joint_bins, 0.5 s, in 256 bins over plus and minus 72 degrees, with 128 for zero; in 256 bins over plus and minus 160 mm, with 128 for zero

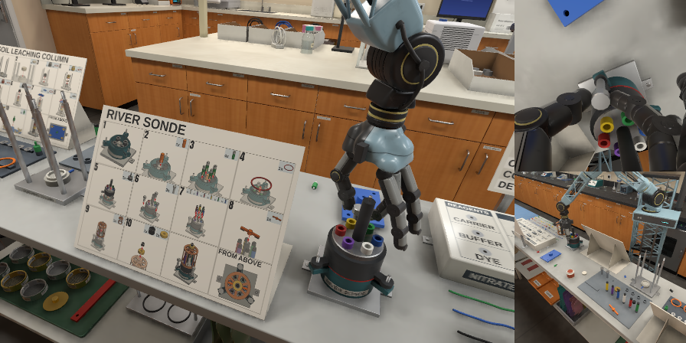R joints 36 52 -26 92 30 43 56, 497 -585 130, 0 0 -100, -66 -75 0, 19, tips 0 -22 176, 30 99 175, 0 21 178, -30 99 175. Torso joints 604. Base. Camera 3 -413 480, 86 6 -51, 11 -99 6

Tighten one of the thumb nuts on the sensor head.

128 128 128 128 128 128 128 52 128 121 129 128 128 128 128 137 129 128 128 128 128 128 128 128
